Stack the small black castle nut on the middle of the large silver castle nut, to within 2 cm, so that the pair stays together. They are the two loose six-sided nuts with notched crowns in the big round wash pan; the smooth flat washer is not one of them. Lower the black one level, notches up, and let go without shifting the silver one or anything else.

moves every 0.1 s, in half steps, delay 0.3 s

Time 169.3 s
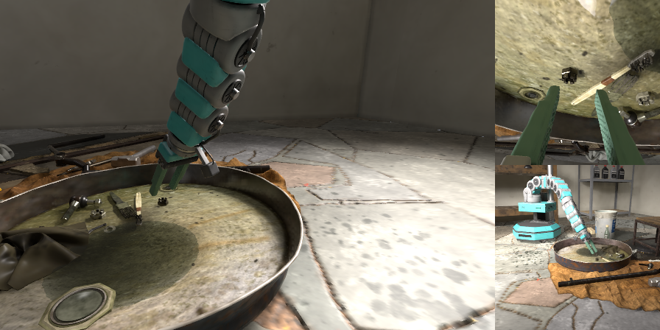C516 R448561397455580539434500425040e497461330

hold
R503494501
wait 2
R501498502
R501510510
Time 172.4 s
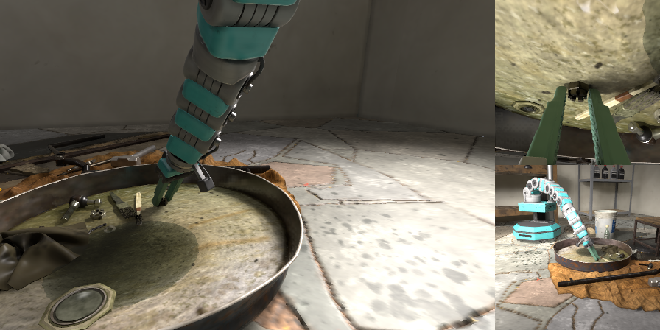C516 R445571404454580539435500424025e497475333

R501468489
R494452483
R484448470
R461450458
R443458447
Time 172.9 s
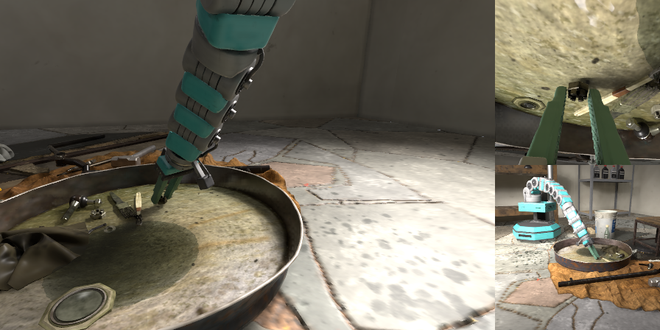C516 R444566403454579540435500424025e497467334

R432470446
R430482447
R436498452
R449502460
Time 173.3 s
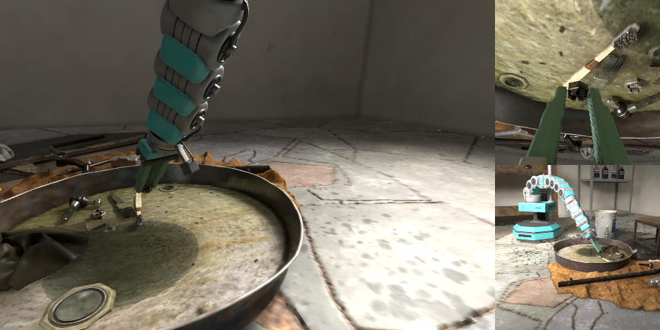C516 R435557394454579540435500424025e489456328

R463502470
R474502479
R486500488
hold
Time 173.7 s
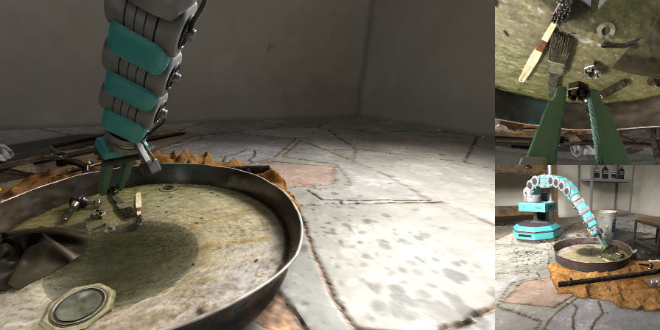C516 R423557385454580539435500424025e482457323

hold
hold
R490510509
R480522517
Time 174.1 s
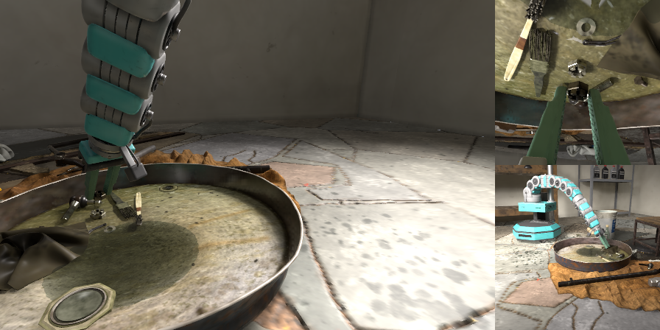C516 R419557382454580539435500424025e479457320

R477526520
R480526517
R487524511
R491522505
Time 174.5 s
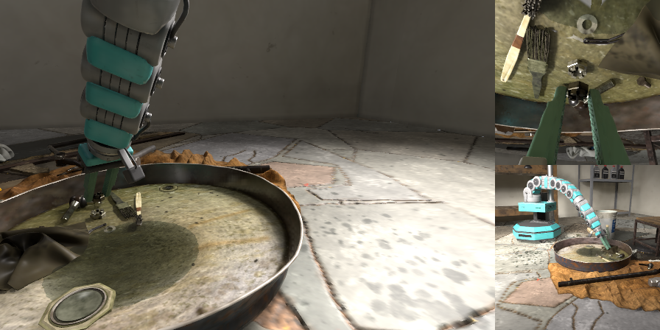C516 R417561384454580539435500424025e477467318

R495512504e503528503
R502510499
R502502499
hold
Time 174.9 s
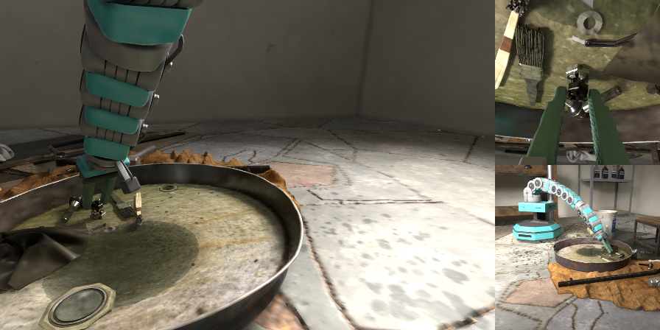C516 R414566387454580539435500424025e476476318

hold
hold
R502498499
hold
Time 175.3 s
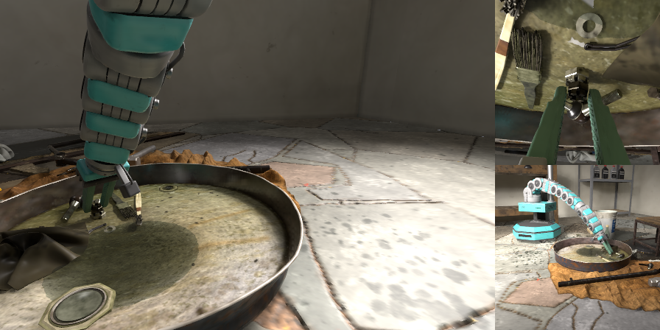C516 R414567386454580539435500424025e477476318

R502498499
R502498499
hold
hold
R500498500500500500516
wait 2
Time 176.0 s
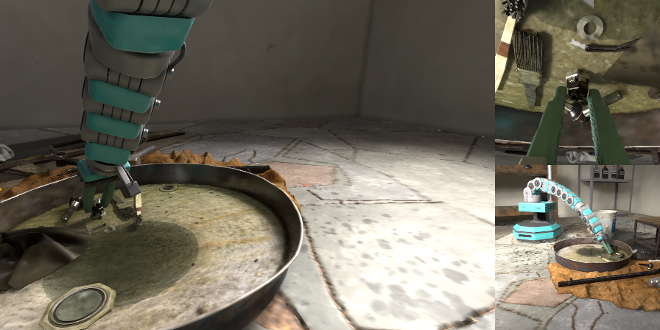C516 R414567386454580539435500424025e477476318

hold
hold
hold
R502496499
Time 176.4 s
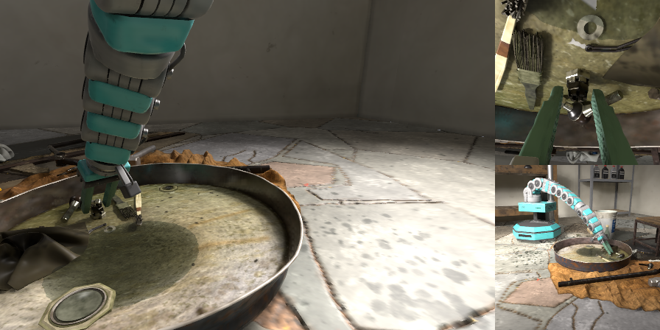C516 R414567387454580539435500424041e477476318

R503486497
R505472496
R510456492
R518446486500500500540
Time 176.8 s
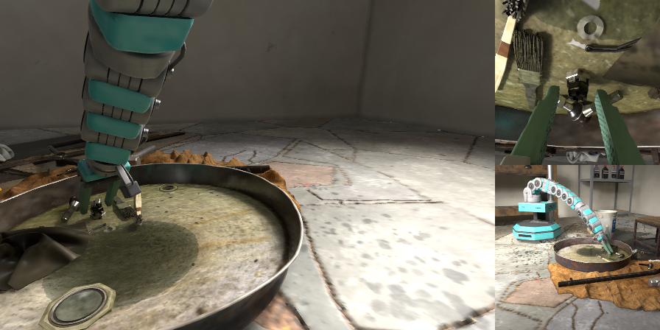C516 R414566386454580539435500424041e477474318

R530438476
R536432467498500501500
R540438468
R538450469
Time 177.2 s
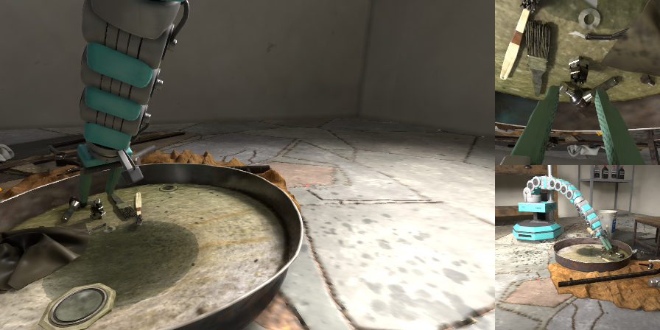C516 R419556383454579540435500424041e479457321

R531462473e505460471
R524470475
R523484467
R527492462
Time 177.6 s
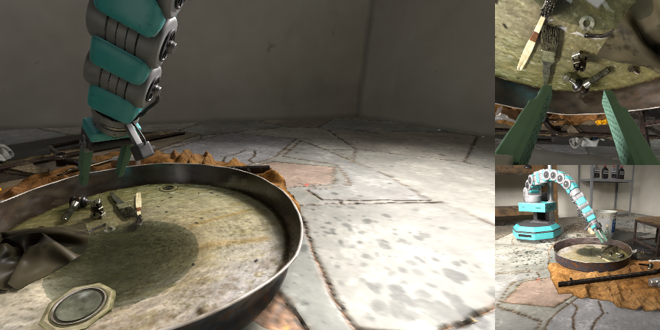C516 R424545378454579540435501424066e484442321

hold
R508502479499500498500
hold
R497496499
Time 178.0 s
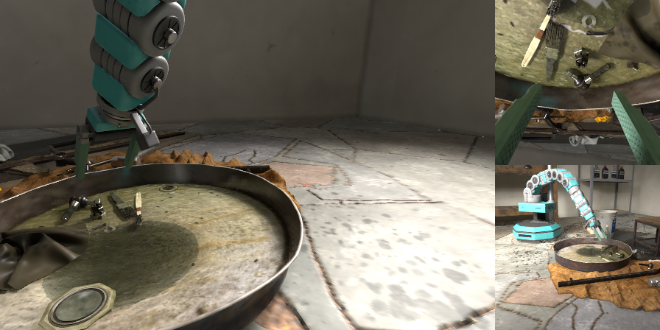C516 R428543376453579539435499424080e486440317

R499496498
R503496501
hold
R502498499
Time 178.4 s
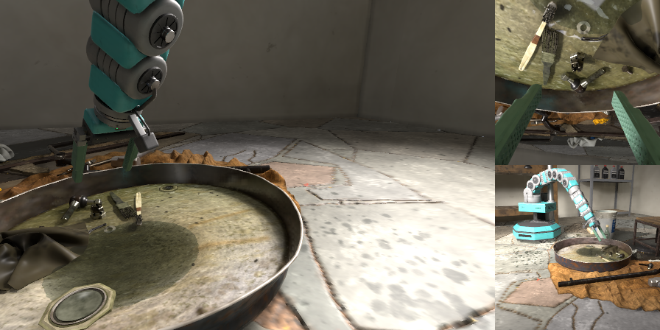C516 R428543375454580539435500424080e485439317

hold
hold
hold
hold
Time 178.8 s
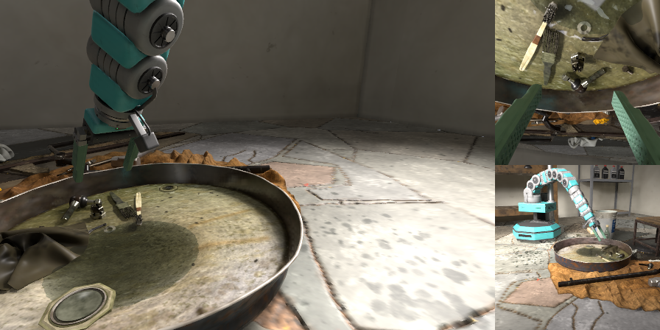C516 R428543375454580539435500424080e485439317

hold
hold
hold
hold
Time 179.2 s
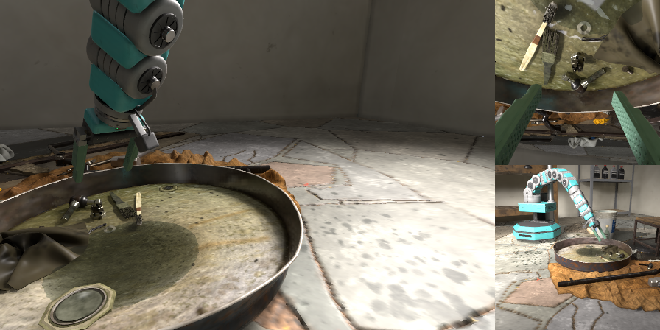C516 R428543375454580539435500424080e485439317

hold
hold
hold
hold
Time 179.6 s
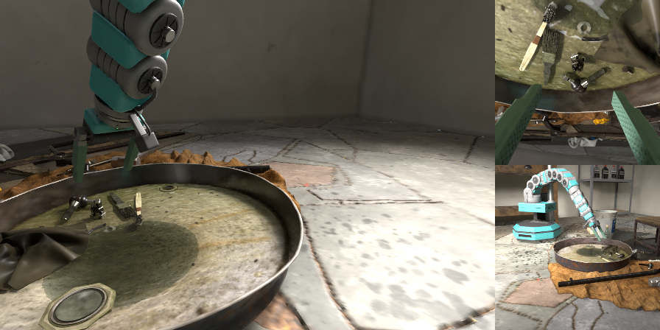C516 R428543375454580539435500424080e485439317

done
